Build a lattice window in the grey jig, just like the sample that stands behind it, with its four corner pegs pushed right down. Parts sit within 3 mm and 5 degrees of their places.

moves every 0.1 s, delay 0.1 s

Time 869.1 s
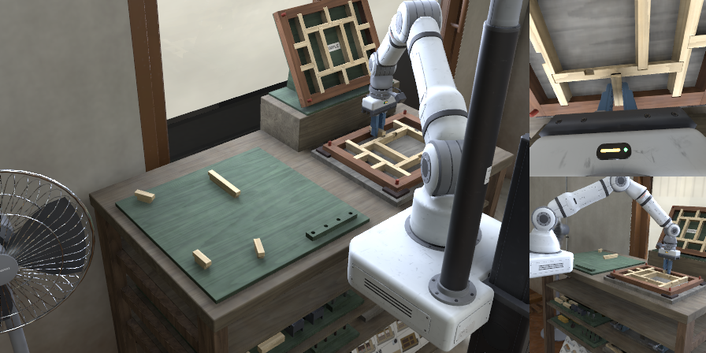C532 R593726684504600496421501439015e601608602

R502515478
R501515478
R501515479497500502500
R501514480500500504500
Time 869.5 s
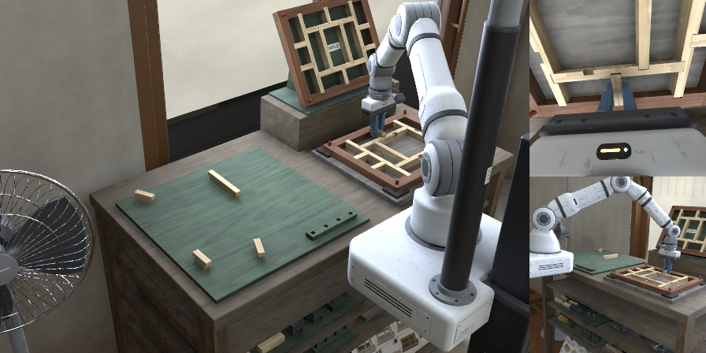C532 R593727684504600496421501439015e601609602

hold
R501512480497500502500
hold
hold
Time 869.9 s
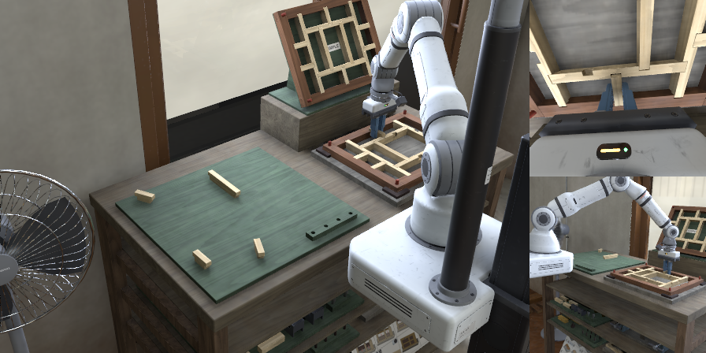C532 R593727684501600500421500439015e602607602

hold
R502513480
R502515480496500501500
R502517480
R502517480
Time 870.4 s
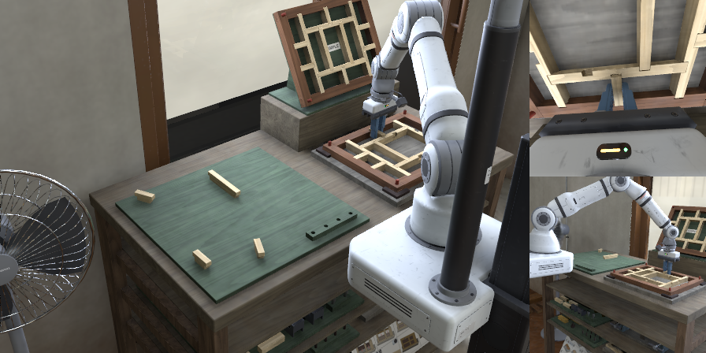C532 R593728684500600500421500439015e602607602

hold
hold
R501511481496500500514
R501511481496500500508
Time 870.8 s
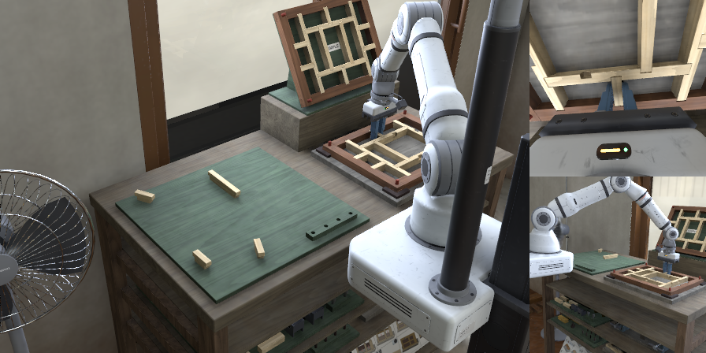C532 R593730684500600500421500439015e603608602

hold
R502511480
hold
hold
